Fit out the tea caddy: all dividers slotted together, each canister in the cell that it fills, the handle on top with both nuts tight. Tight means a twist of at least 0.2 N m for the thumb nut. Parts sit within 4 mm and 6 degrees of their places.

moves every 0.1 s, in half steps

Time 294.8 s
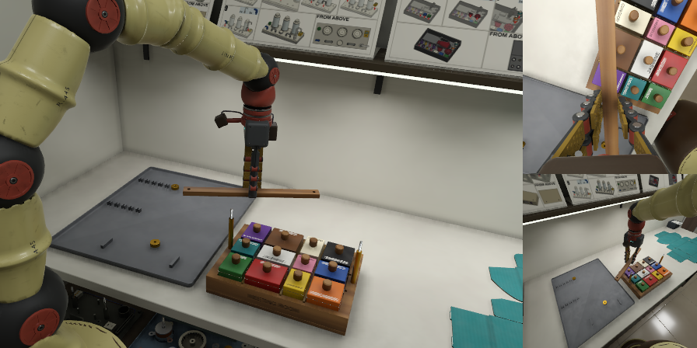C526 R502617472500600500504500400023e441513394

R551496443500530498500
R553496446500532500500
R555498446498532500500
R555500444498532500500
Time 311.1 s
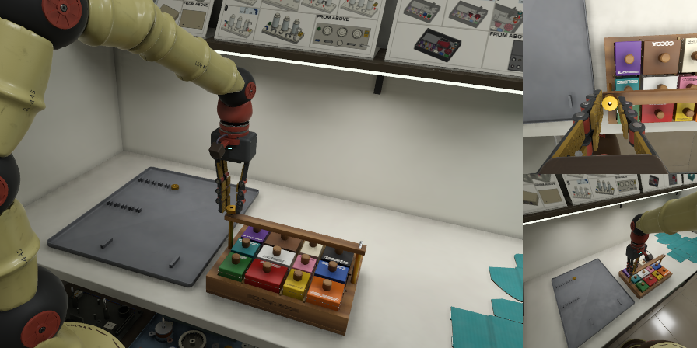C526 R489623462500600500594500465023e432511385

R500500498
R498496498
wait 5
R498496496
R501496494
hold
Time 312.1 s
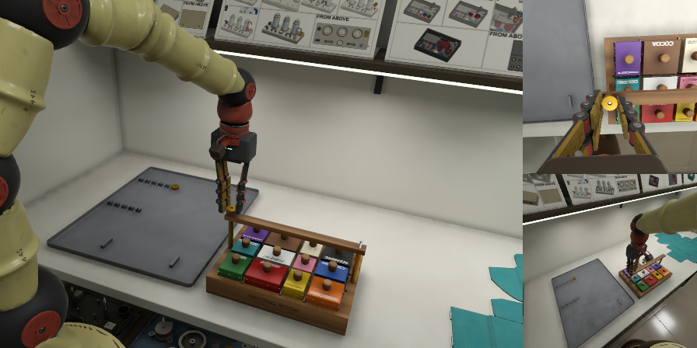C526 R490623462500600500594500465023e432511385

hold
hold
hold
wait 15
R499496494500508500500
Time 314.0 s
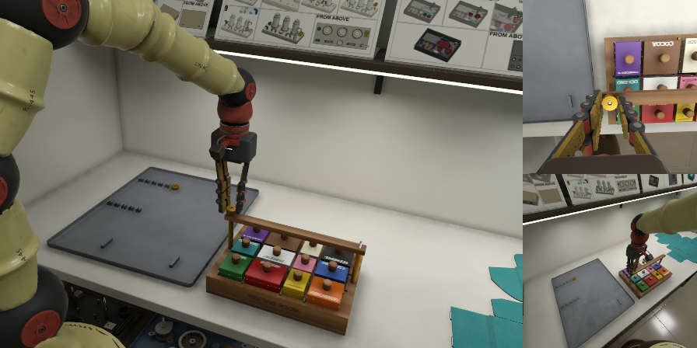C526 R490623462500600500594500465023e432511385

R499496494500520500500
R501496494500530500500
R501496494500534500500
R501496494500534500500
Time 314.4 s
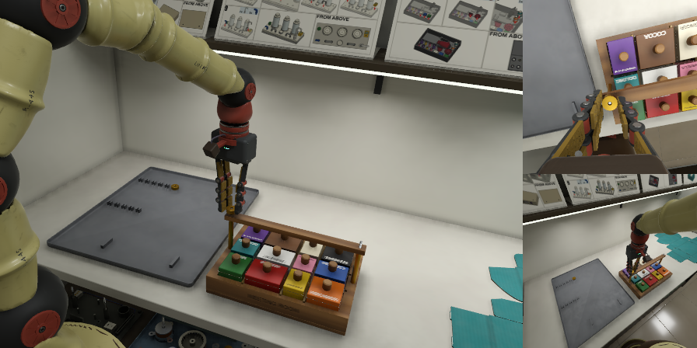C526 R490623462500600501585500447023e432511384

R501496494500534500500
R501496494500534502500
R501496494500534500500
R499496494500534500500
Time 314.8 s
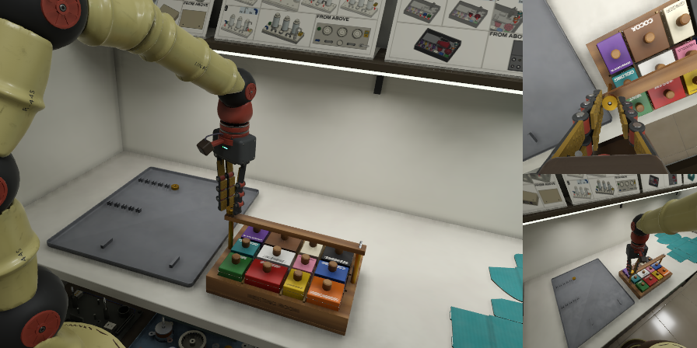C526 R490623462500600501571501429023e432511384

R499496494500534500500
R501496494498534502500
R501496494498534502500
R501496494500534500500
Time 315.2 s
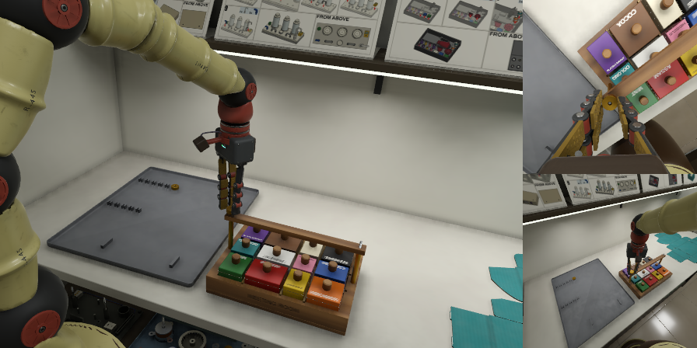C526 R490623462500600500553501415023e432511385

R499496494500534500500
R499496494500534500500
R501496494500534500500
R500496496500534500500
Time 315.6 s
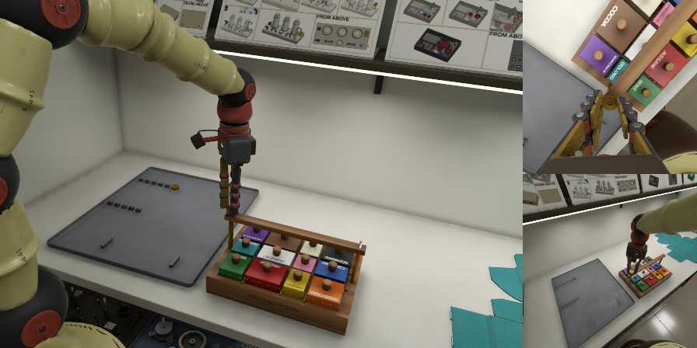C526 R489623462500600501532501405023e432511384

R500496496498534500500
R500496496500528500500
hold
hold
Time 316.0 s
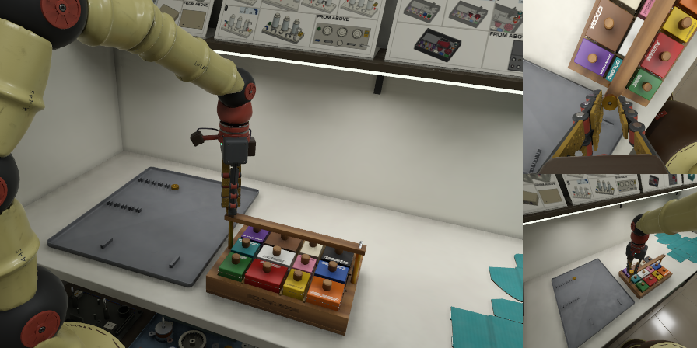C526 R489623462500600501517501401023e432511385

hold
R501498494500518500500
R501498494500548500500
R500498496500574502500
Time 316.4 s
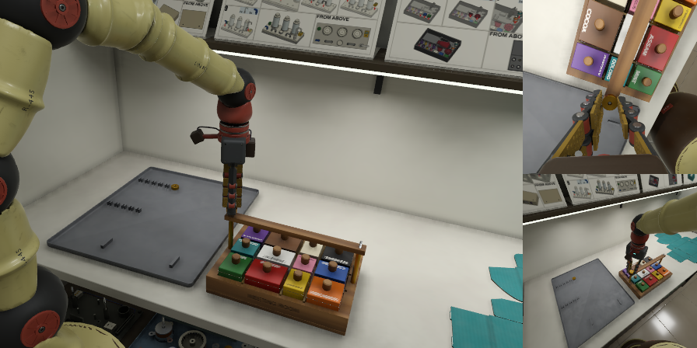C526 R489623462500600501497501400023e432511385

R500498496500584502500
R500498496500586500500
R498496496498584500500
R499496494498584500500
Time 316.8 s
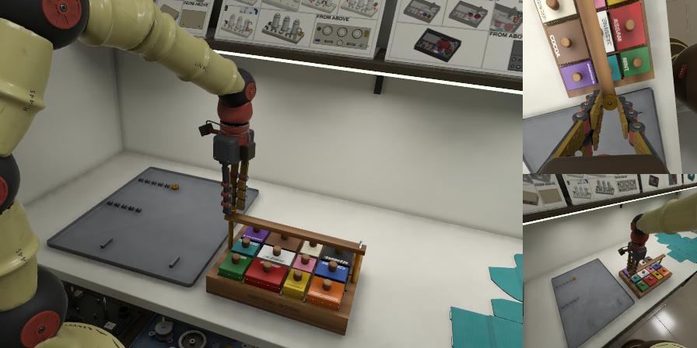C526 R489623462500600500442500419023e432511385

R499496494500584500500
R499496494500584500500
R499496494500584500500
R500496496500584500500
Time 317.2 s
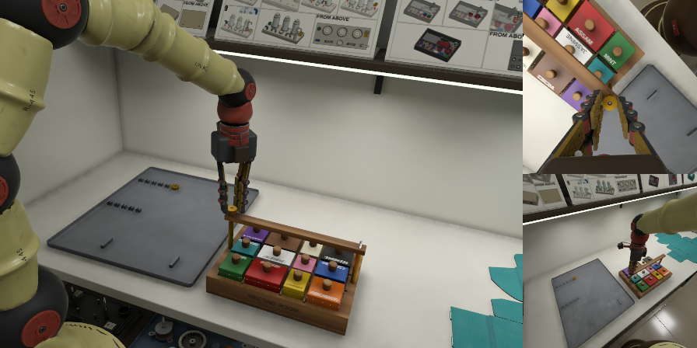C526 R489623462500600501407500464023e432511384

R500496496500584500500
R500496496500566500500
R500496496500536500500
hold
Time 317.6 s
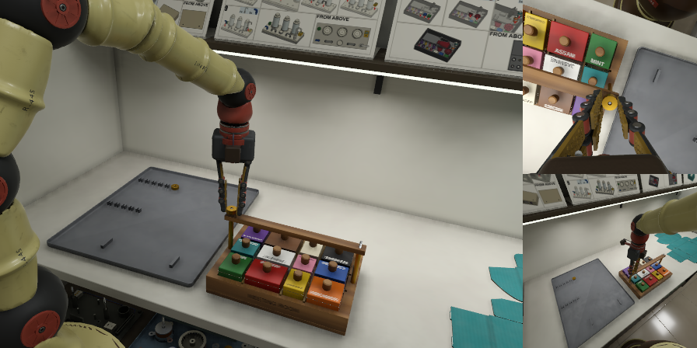C526 R489623462500600500400500501023e432511385

hold
hold
R500496496500500500515
R500496496500500500514
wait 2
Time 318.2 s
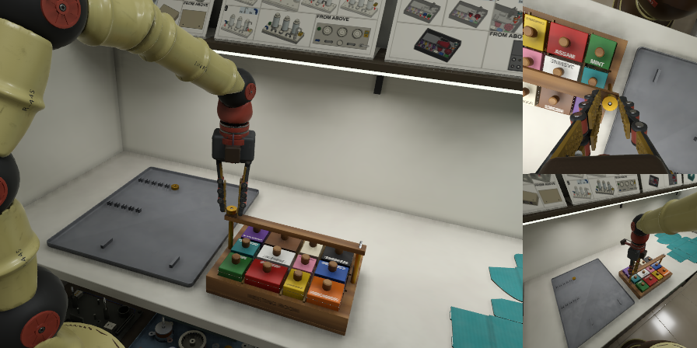C526 R490623462500600500400500501032e432511385

hold
hold
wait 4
R500498498
hold
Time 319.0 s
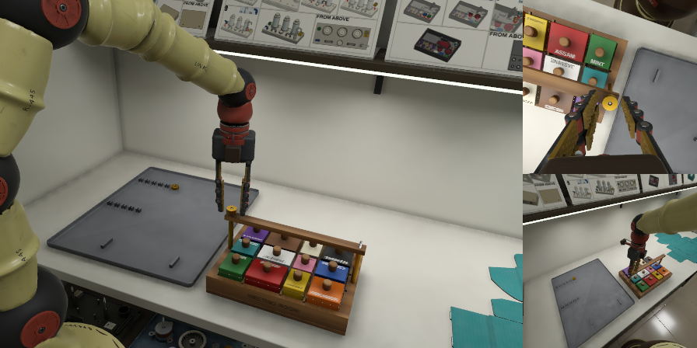C526 R490623462500600500400500501037e432511385

hold
hold
R498496496500486500500
R498496496500462500500
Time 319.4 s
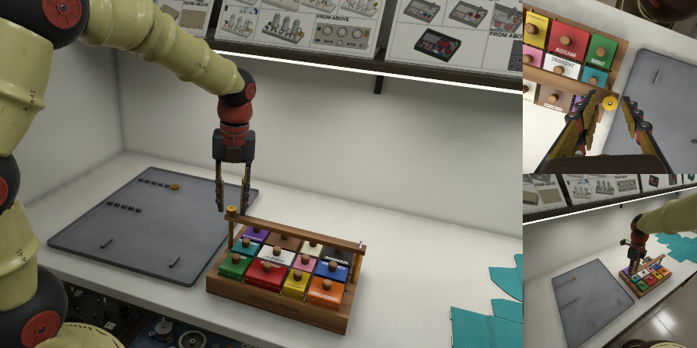C526 R489623462500600500400500495037e432511385

R498496498500442500500
R500498498502434500500
R500498498502432500500
R500498496500432500500
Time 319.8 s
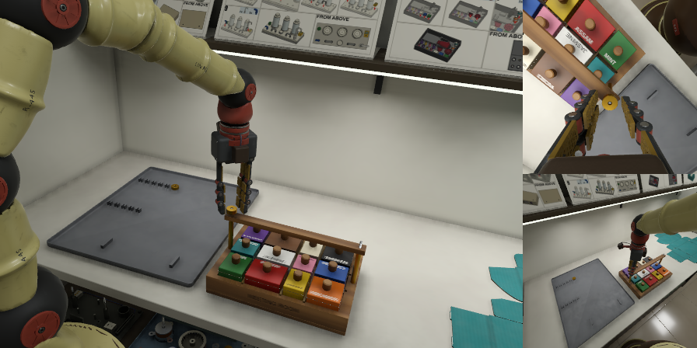C526 R489623462500600501413501451037e432511385

R500496496500434500500
R500496496500434500500
R500496496500434500500
R500496496500432500500
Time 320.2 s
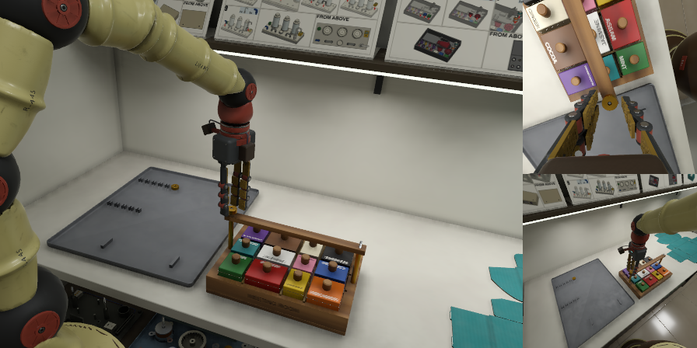C526 R489623462500600501443500418037e432511385

R500498496500434500500
R500498496500434500500
R500498498500434500500
R500496498500432500500
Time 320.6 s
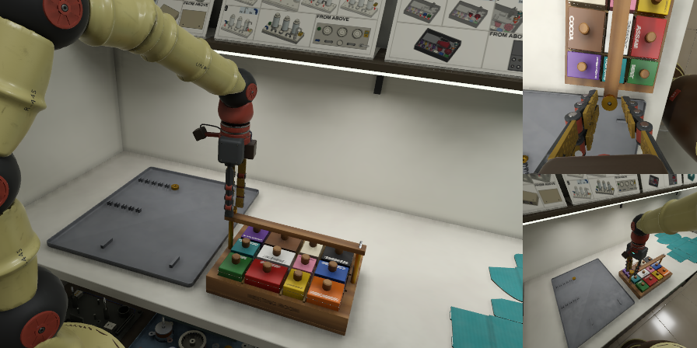C526 R490623462500600500486500401037e433511385

R500496498500434500500
R498496498502434500500
R498496498502434500500
R498498496500432500500
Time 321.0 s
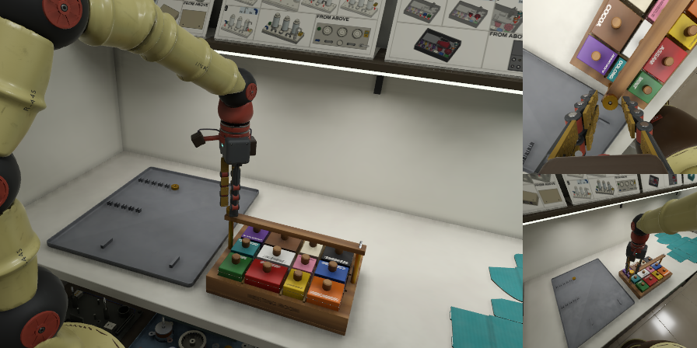C526 R489623462499600501532501405037e433511385

R500498496500432500500
R500498496500434500500
R500496496500434500500
R500496496500434500500
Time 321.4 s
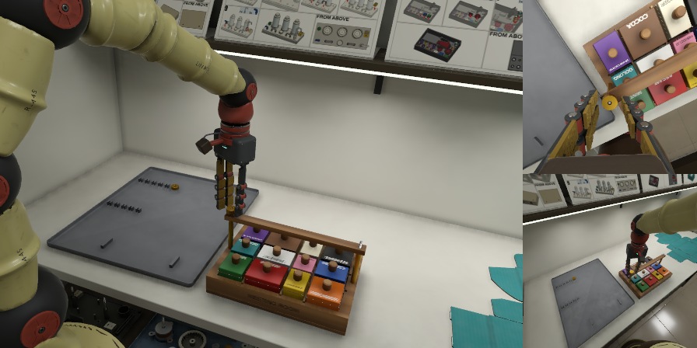C526 R489623462499600500572501430037e433511385

R500496498500434500500
R500498498500434500500
R500498498500432500500
R500498498500432500500
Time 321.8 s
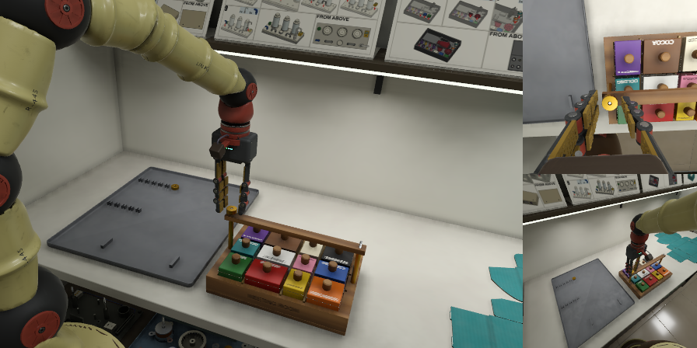C526 R490623462499600499595501470037e433511386

R500496498502434500500
R500496496502448500500
R500496496500472500500
hold
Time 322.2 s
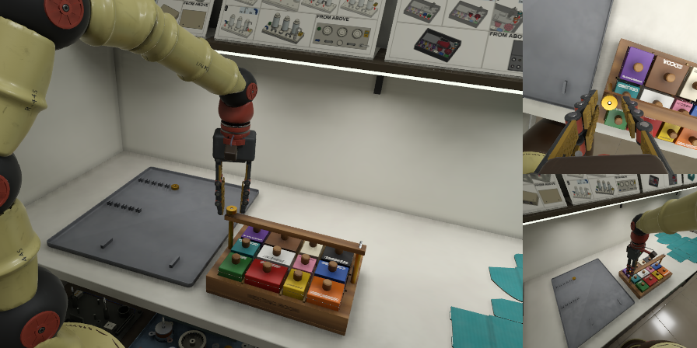C526 R490623462499600499600501499037e433511385

R498498498
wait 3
R500496496
hold
hold
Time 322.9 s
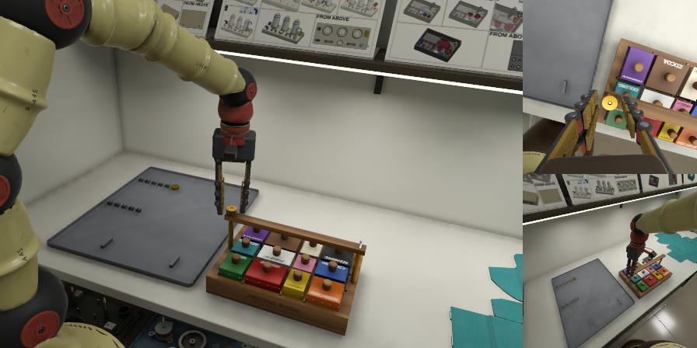C526 R490623462499600499600501499037e433511385

hold
R498496498502500500462
hold
R500498496
hold
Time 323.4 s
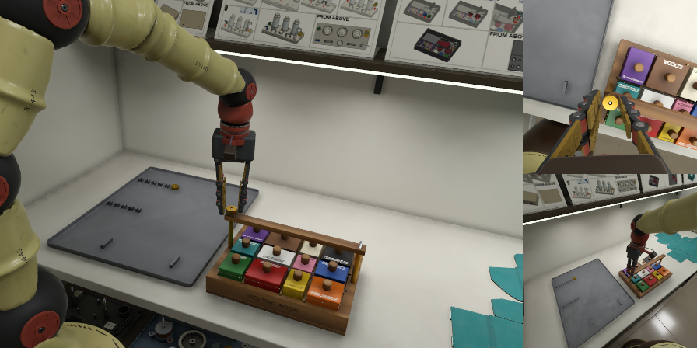C526 R489623462499600500600501499025e433511385

hold
hold
hold
hold
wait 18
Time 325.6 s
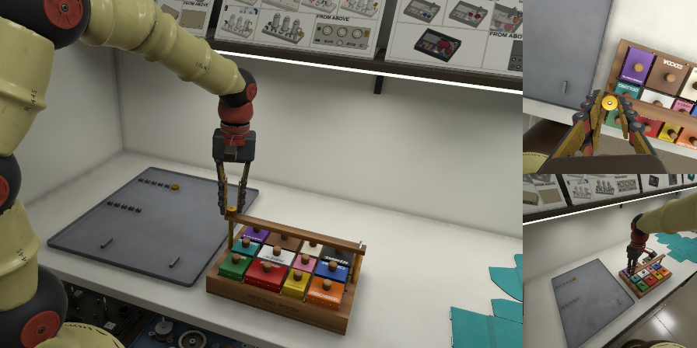C526 R490623462499600500600501499023e433511385

R498496498500518500500
R498496498500550500500
R498496498500576500500
R500496496500586500500
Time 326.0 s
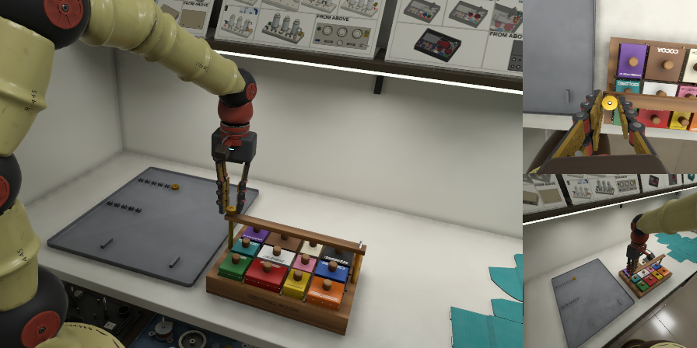C526 R490623462499600500596501470023e433511385

R500496496500586500500
R500496496500586500500
R500496496500586500500
R500496496500586500500
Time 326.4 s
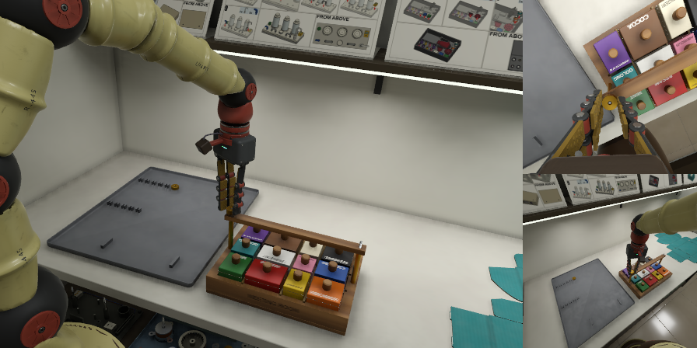C526 R489623462499600500562501422023e433511385

R500496496500586500500
R500496496500586500500
R500496496500586500500
R500496498500586500500
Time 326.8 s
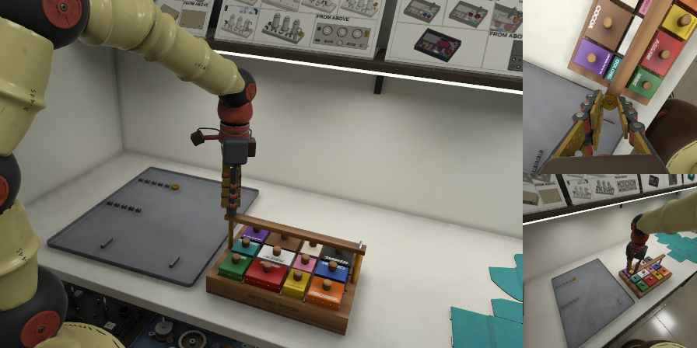C526 R489623462500600501508501400023e432511385

R500496498500586500500
R500496498500586500500
R500496498500586500500
R500496496500586500500
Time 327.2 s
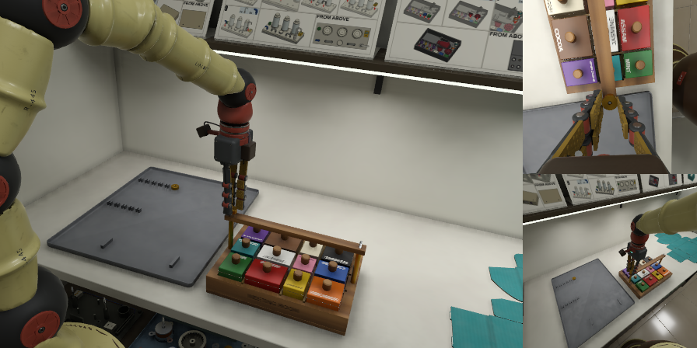C526 R489623462500600500450500413023e432511385

R500496498500586500500
R500496498500586500500
R500496498500586500500
R500496496500586500500
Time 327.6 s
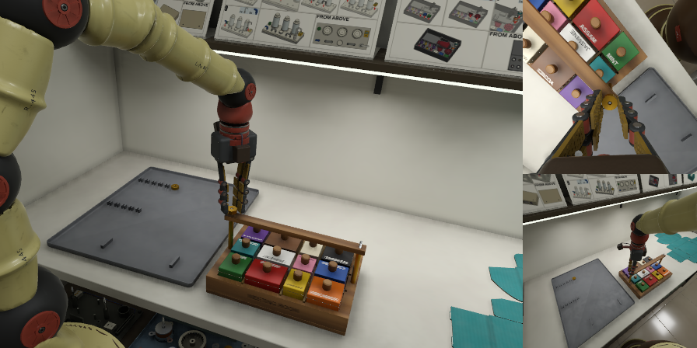C526 R489623462500600500410500456023e432511385

R500496496500586500500
R500496496500568500500
R500496496500538500500
hold
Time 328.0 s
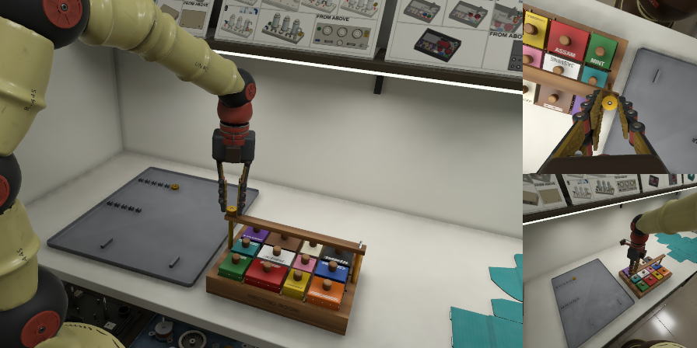C526 R489623462500600500400500501023e432511385

hold
hold
R500496496500500500514
hold
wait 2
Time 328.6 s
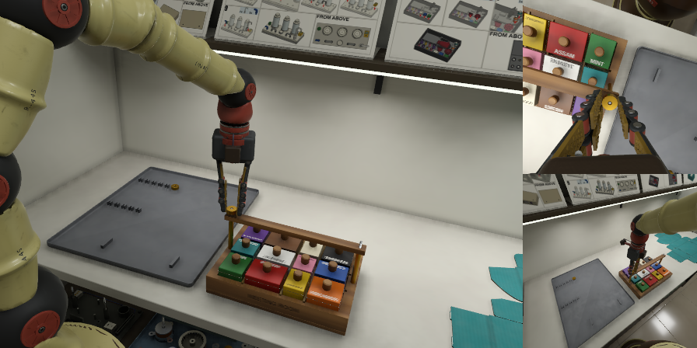C526 R490623462500600500400500502027e432511385

hold
hold
hold
hold
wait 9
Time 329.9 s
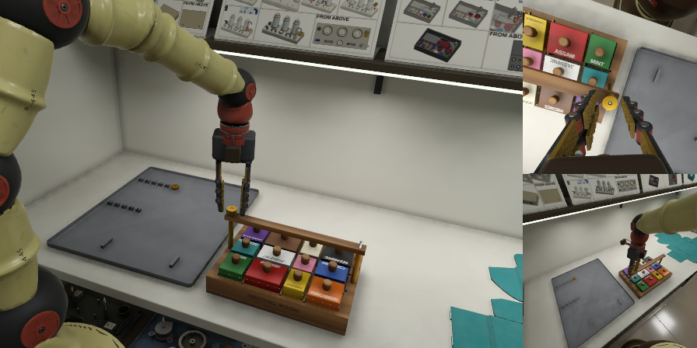C526 R490623462500600500400500501037e432511385

R500498498500486500500
R498498498500462500500
R498498498500442500500
R498496496502434500500
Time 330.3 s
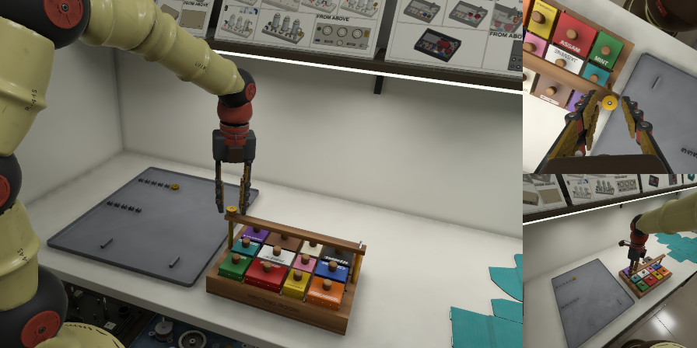C526 R489624462500600500402500479037e433511385

R500496496502432500500
R500496496500434500500
R502498496500434500500
R502498498500434500500
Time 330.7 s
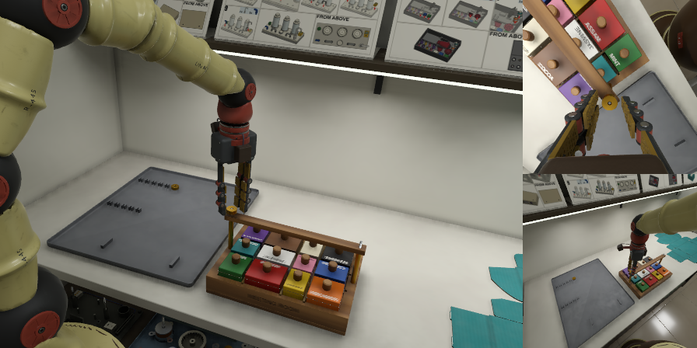C526 R489623462500600500422500438037e433511385

R500496496500432500500
R500496496500432500500
R498496496500434500500
R500498496500434500500
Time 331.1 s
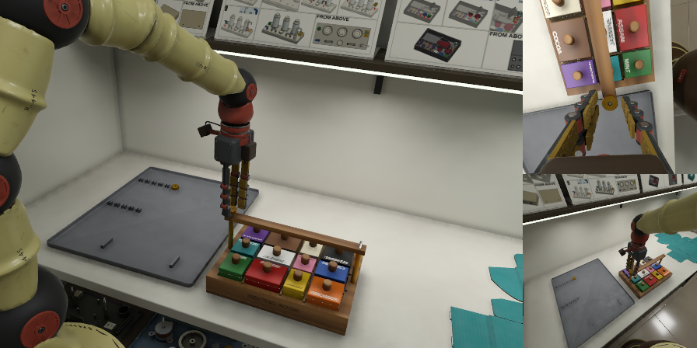C526 R490623462500600500458500409037e433511385

R500498498500434500500
R500498498500434500500
R498496498500434500500
R498496496502432500500
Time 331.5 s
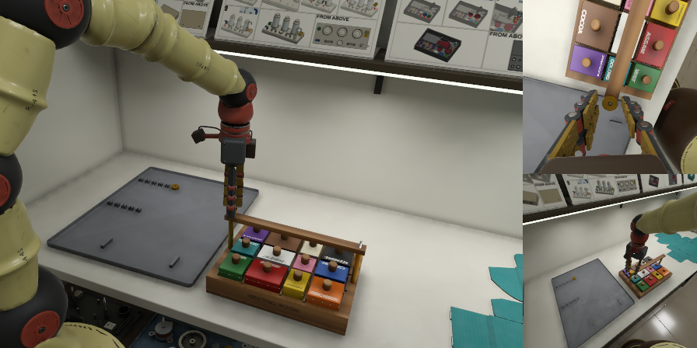C526 R490624462500600500503500400037e433511385

R500496496502432500500
R500496496500434500500
R500496498500434500500
R500498498500434500500
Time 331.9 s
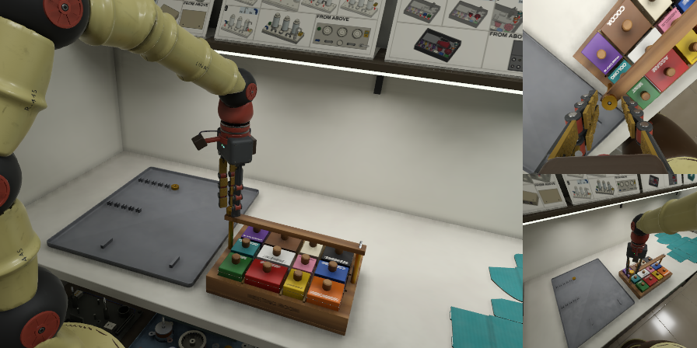C526 R490623462499600500548501412037e433511385

R500498496500434500500
R500498496500434500500
R500496498500432500500
R500496498500432500500
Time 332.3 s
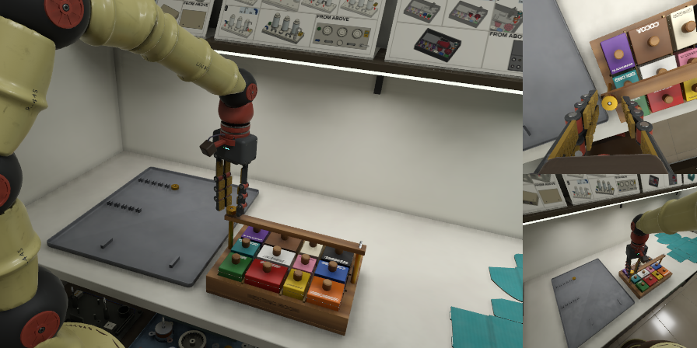C526 R490623462499600500582501443037e433511385

R500496498500434500500
R498498496502434500500
R498498496502434500500
R498496496500448500500
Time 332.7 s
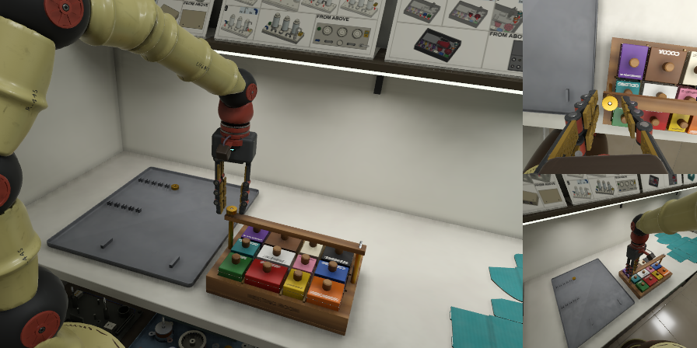C526 R490624462499600500599501486037e433511385

R500496498500472500500
hold
hold
hold
hold
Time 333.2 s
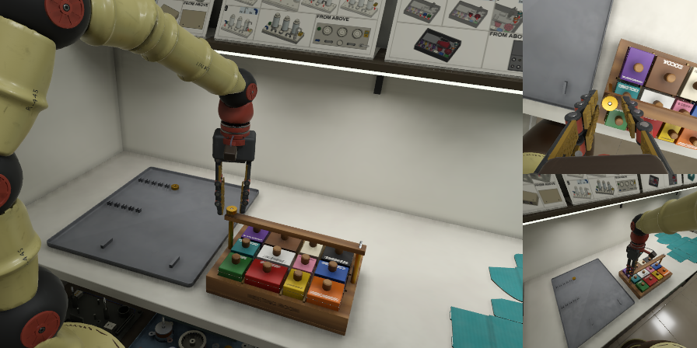C526 R490623462499600500600501498037e433511385

hold
hold
R500496498500500500462
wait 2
R500498496
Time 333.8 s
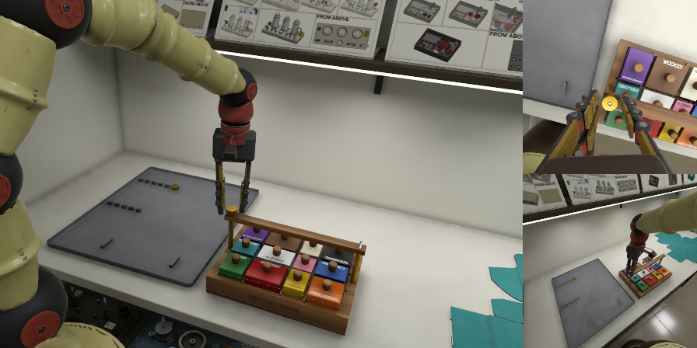C526 R490623462499600500600501498031e433511386

hold
hold
hold
hold
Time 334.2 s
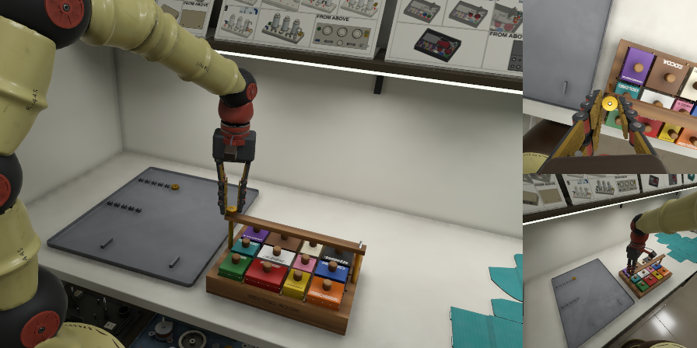C526 R490623462499600500600501498023e433511386

hold
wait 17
R498496498500518498500
R498496498500550500500
R500496496500576500500
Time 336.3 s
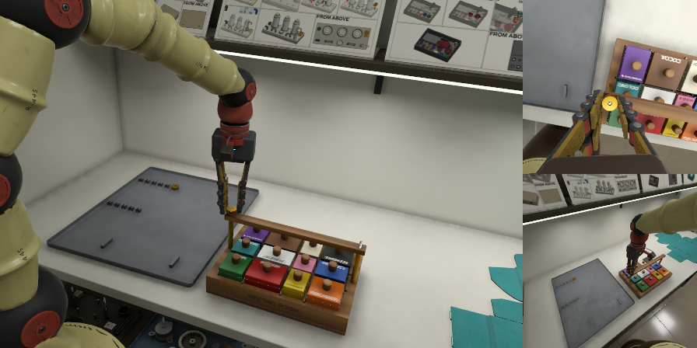C526 R490623462500600500599500484023e433511385

R500496496500584500500
R500496496500586500500
R500496496500586500500
R500496496500586500500
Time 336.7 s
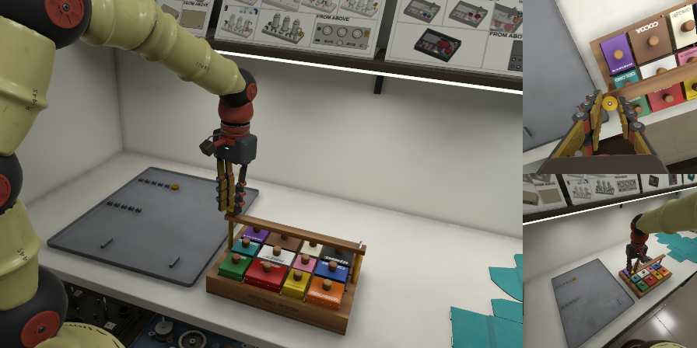C526 R490623462499600500573501432023e433511385

R500496498500586500500
R500496496500586500500
R498496498500586500500
R498496498500586500500
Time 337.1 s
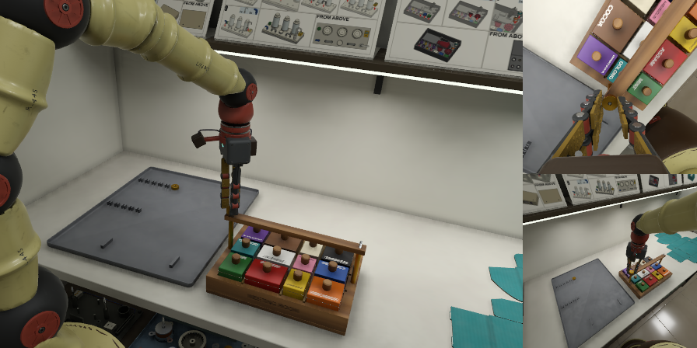C526 R490623462500600500522500402023e433511385

R498496498500586500500
R498496496500586500500
R498496496500586500500
R500496496500586500500
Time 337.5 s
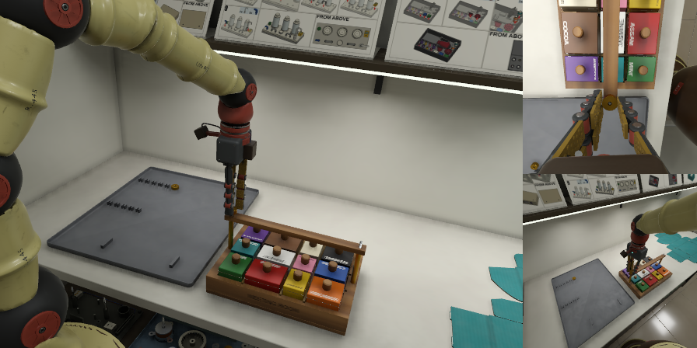C526 R490623462500600500463500407023e433511385

R498496498500586500500
R500496498500586500500
R500496498500586500500
R500496498500586500500
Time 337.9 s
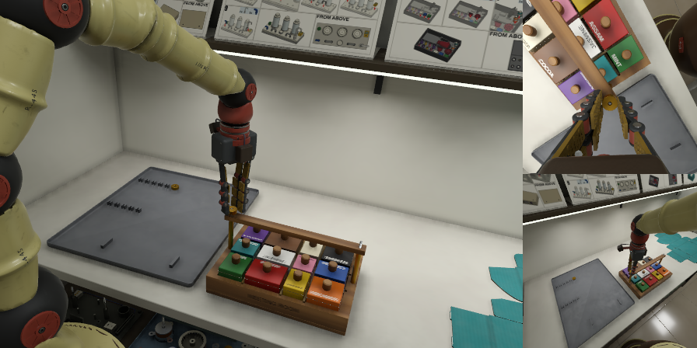C526 R490623462500600500417500444023e433511385

R500496498500586500500
R500496498500586500500
R500496498500570500500
R500496498502538500500
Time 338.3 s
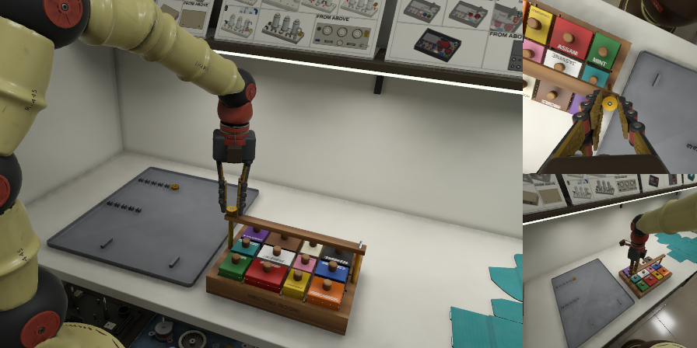C526 R489624462500600500400500497023e433511385

hold
hold
R500496498500500500514
hold
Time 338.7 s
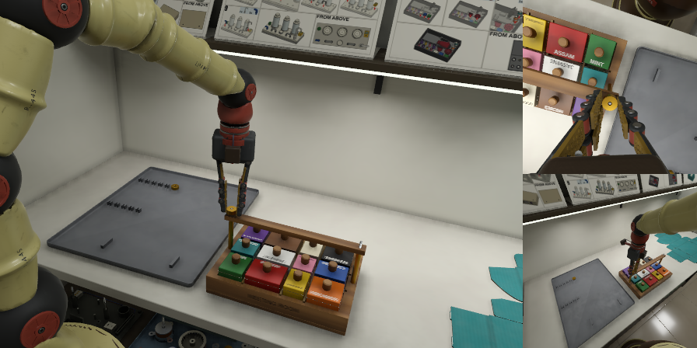C526 R489624462500600500400500502023e433511385

hold
hold
hold
R498498496
